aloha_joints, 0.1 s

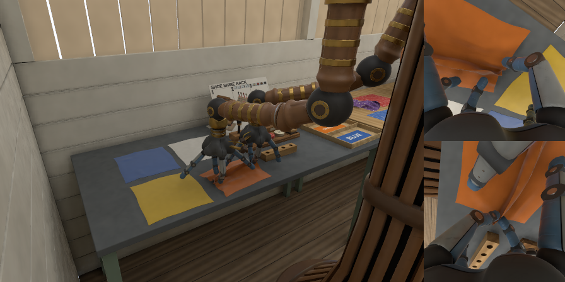R joints -37 13 -11 65 3 -78 67, 464 142 37, 0 0 -100, 94 -35 0, 0, tips 0 4 174, 129 0 171, 0 23 176, -115 0 177. L joints 7 -8 6 89 1 -82 -31, 454 333 36, 0 0 -100, -95 31 0, 50, tips 0 35 179, 146 0 157, 0 -34 178, -146 0 158. Torso joints 693. Base. Camera -364 844 640, 78 -46 -42, -51 -86 -1
[0.120, -0.136, 0.098, 1.559, 0.010, -1.424, -0.536, 0.25, 0.000, 0.035, 0.179, 0.146, 0.000, 0.157, 0.000, -0.034, 0.178, -0.146, 0.000, 0.158, -0.649, 0.233, -0.184, 1.137, 0.046, -1.360, 1.172, 0.00, 0.000, 0.004, 0.174, 0.129, 0.000, 0.171, 0.000, 0.023, 0.176, -0.115, 0.000, 0.177, 0.693, 0.000, 0.000, 0.000]

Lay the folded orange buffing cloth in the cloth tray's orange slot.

[0.121, -0.136, 0.099, 1.539, 0.011, -1.404, -0.538, 0.25, 0.000, 0.034, 0.179, 0.146, 0.000, 0.157, 0.000, -0.035, 0.178, -0.146, 0.000, 0.158, -0.649, 0.233, -0.184, 1.137, 0.046, -1.360, 1.172, 0.00, 0.000, 0.011, 0.169, 0.129, 0.000, 0.170, 0.000, 0.009, 0.168, -0.116, 0.000, 0.177, 0.693, 0.000, 0.000, 0.000]
